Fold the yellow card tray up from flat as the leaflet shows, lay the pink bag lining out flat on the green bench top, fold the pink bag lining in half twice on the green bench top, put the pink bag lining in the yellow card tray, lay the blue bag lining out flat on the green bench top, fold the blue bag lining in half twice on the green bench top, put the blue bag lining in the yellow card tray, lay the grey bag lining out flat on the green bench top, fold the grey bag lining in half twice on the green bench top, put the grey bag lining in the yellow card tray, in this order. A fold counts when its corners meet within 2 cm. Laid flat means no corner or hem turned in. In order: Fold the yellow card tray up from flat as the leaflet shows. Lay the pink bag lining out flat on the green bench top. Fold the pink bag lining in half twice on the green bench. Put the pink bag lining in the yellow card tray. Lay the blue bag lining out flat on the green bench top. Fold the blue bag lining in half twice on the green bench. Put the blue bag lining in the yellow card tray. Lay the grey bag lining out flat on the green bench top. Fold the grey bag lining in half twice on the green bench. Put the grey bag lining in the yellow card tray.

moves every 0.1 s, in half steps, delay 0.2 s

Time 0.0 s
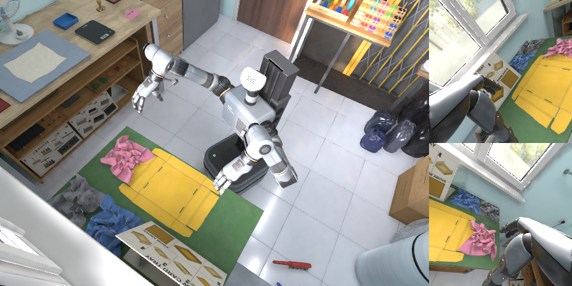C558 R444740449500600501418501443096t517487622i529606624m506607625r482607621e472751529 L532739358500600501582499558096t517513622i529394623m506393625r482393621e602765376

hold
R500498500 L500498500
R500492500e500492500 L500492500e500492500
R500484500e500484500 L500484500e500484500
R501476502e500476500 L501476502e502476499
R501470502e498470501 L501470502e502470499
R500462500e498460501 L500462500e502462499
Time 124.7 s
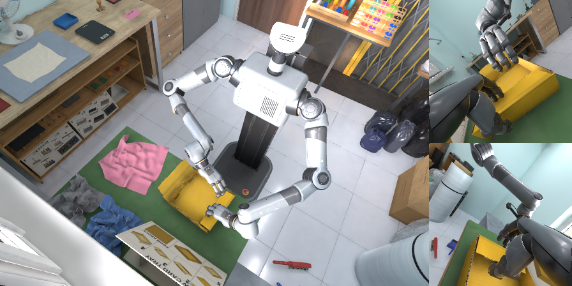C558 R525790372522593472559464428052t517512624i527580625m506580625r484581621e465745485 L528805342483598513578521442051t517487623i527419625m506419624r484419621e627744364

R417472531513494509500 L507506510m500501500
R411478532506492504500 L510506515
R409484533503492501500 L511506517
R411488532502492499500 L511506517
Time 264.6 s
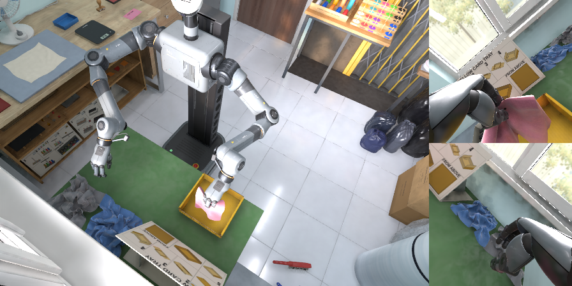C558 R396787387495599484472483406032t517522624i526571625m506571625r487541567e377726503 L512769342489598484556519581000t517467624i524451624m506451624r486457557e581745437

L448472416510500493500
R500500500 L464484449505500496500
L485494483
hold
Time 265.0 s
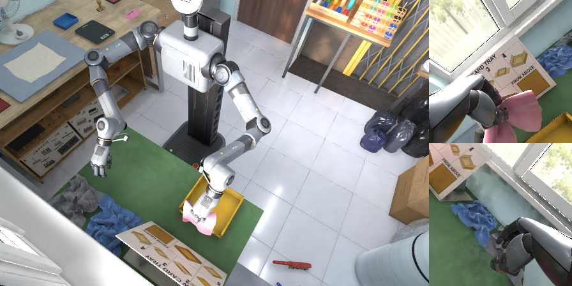C558 R396787386495599484472483406032t517522624i526571625m506571625r487541567e377726503 L501762325496600494557507582000t517467624i524451624m506451624r486457557e564738420

hold
hold
hold
L497502499
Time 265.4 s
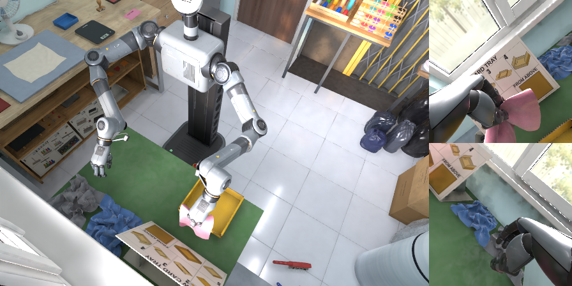C558 R397787387495599484472483406032t517522624i526571625m506571625r487541567e377726503 L501762325496600494557507582000t517467624i524451624m506451624r486457557e564738420

L498502501
R499498503 L496500502
hold
hold
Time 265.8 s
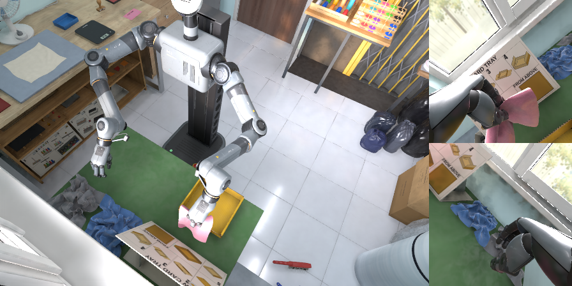C558 R396787387495599484472483406032t517522624i526571625m506571625r487541567e377726503 L501762324496600494557507582000t517467624i524451624m506451624r486457557e564738420

hold
R502500499 L502500499
hold
hold
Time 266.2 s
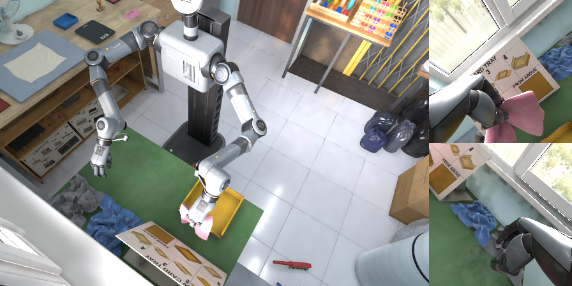C558 R396787387495599484472483406032t517522624i526571625m506571625r487541567e377726503 L500762324496600494557507582000t517467624i524451624m506451624r486457557e564738419

hold
hold
hold
hold
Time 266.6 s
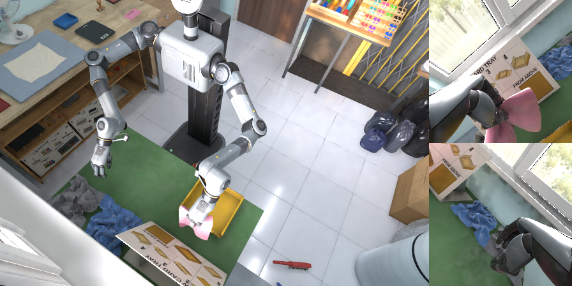C558 R396787387495599484472483406032t517522624i526571625m506571625r487541567e377726503 L500762324496600494557507582000t517467624i524451624m506451624r486457557e564738419

hold
hold
hold
hold
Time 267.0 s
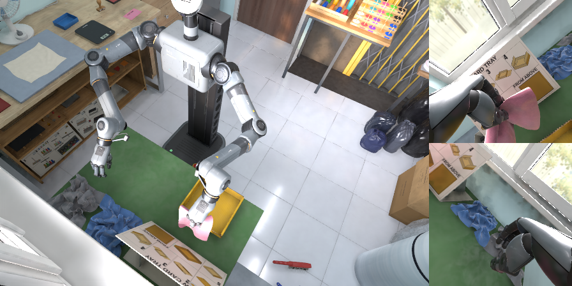C558 R396787387495599484472483406032t517522624i526571625m506571625r487541567e377726503 L500762324496600494557507582000t517467624i524451624m506451624r486457557e564738419

hold
hold
hold
hold
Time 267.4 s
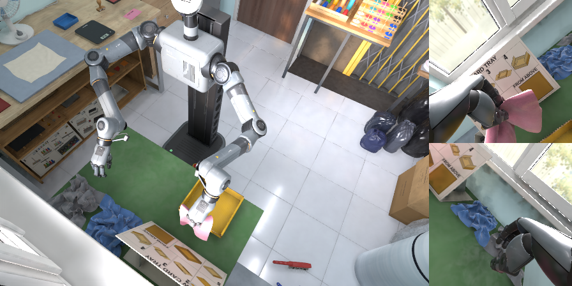C558 R396787387495599484472483406032t517522624i526571625m506571625r487541567e377726503 L500762324496600494557507582000t517467624i524451624m506451624r486457557e564738419

hold
hold
hold
hold
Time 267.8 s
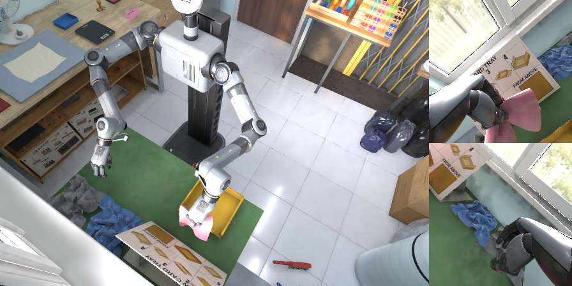C558 R396787387495599484472483406032t517522624i526571625m506571625r487541567e377726503 L500762324496600494557507582000t517467624i524451624m506451624r486457557e564738419

hold
hold
hold
hold
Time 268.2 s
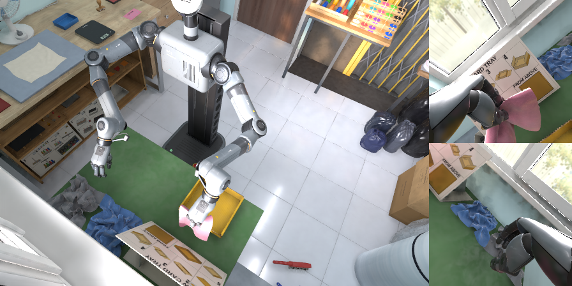C558 R396787387495599484472483406032t517522624i526571625m506571625r487541567e377726503 L500762324496600494557507582000t517467624i524451624m506451624r486457557e564738419

hold
hold
L489516481502500499500
L481534465
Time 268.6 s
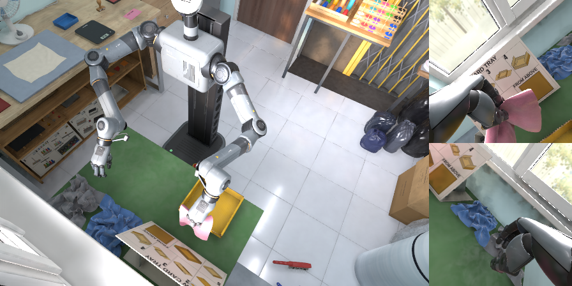C558 R396787387495599484472483406032t517522624i526571625m506571625r487541567e377726503 L500762324496600494557507582000t517467624i524451624m506451624r486457557e564738419

L482552473
L494562492496500502500
L513558518492500506500
L528544540486500509500
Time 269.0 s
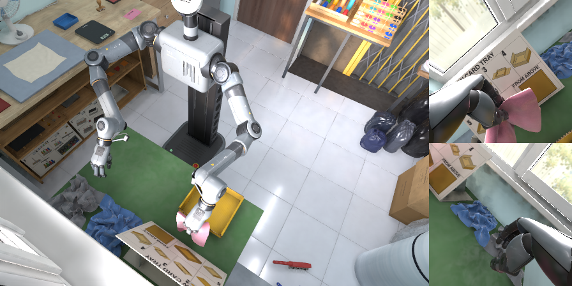C558 R396787386495599484472483406032t517522624i526571625m506571625r487541567e377726503 L497772319496600494557507582000t517467624i524451624m506451624r486457557e558741418

L535532554485500510500
L538524559485500510500
L539522561485500510500
L537526562486500511500
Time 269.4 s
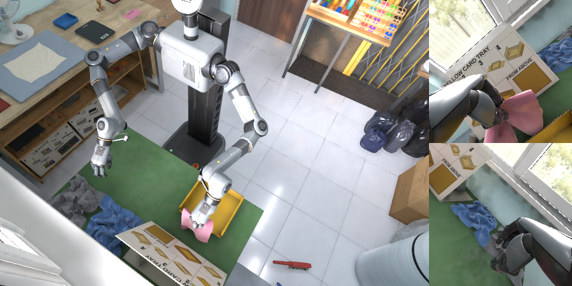C558 R397787387495599484472483405032t517522624i526571625m506571625r487541567e377726503 L504780329489598484556519581000t517467624i524451624m506451624r486457557e572748430

L536528560487500511500
R498500501 L535528559487500511500
R500500500 L535528559486500509500
L538530559488500508500
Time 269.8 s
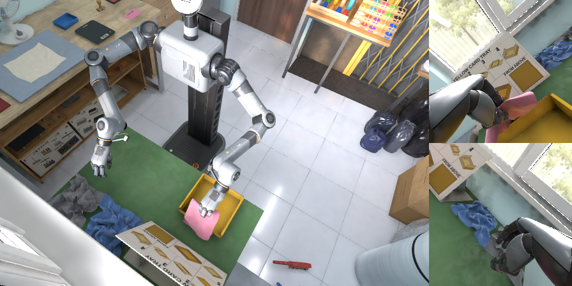C558 R396787387495599484472483405032t517522624i526571625m506571625r487541567e377726503 L512785342482595473553532578000t517467624i524451624m506451624r486457557e583753448

L536532556490500507500
L535534554494500505500
L533534550
L533536549
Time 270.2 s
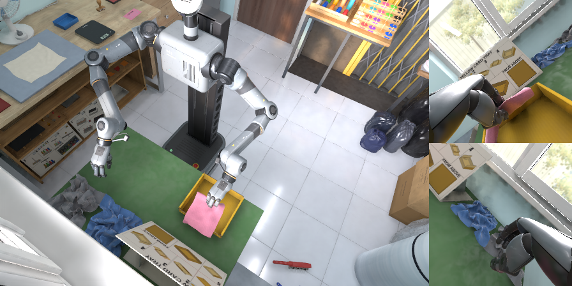C558 R396787387495599484472483406032t517522624i526571625m506571625r487541567e377726503 L520791354477591466551541575000t517467624i524451624m506451624r486457557e588757465

L527536542
L523540538504502498500
L515540526508502494500
L508538512512500492500
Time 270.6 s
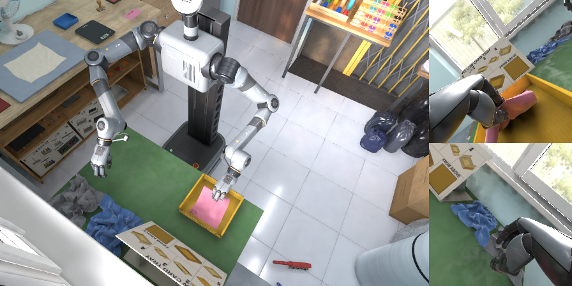C558 R396787387495599484472483406032t517522624i526571625m506571625r487541567e377726503 L526799363477591467552541575000t517467624i524451624m506451624r486457557e592755475

L504524503508500494500
hold
L501500502502500499500
hold
